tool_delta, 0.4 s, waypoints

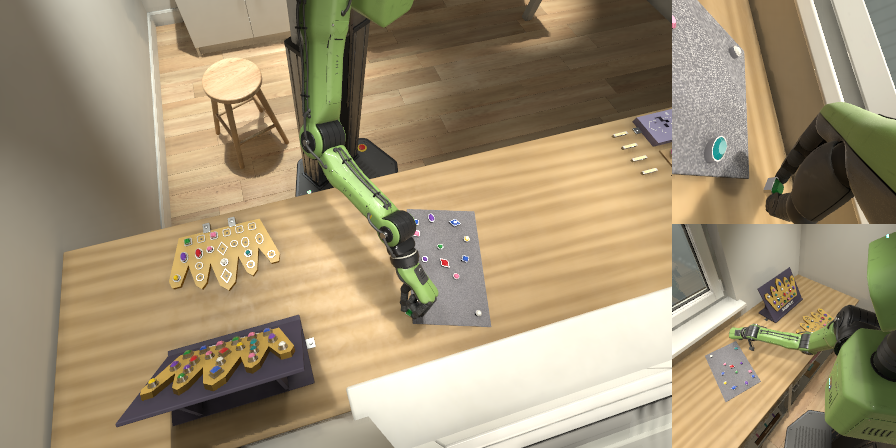R 183 827 146, -22 83 -52, 78 -17 -60, 5, tips 15 32 124, 16 59 126, 7 44 66, -10 41 58. Base. Camera 882, 0 91 42, 100 0 0

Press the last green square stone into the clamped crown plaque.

R457419509477491495495t501510497i502489496m500501498r500501498 B500500500
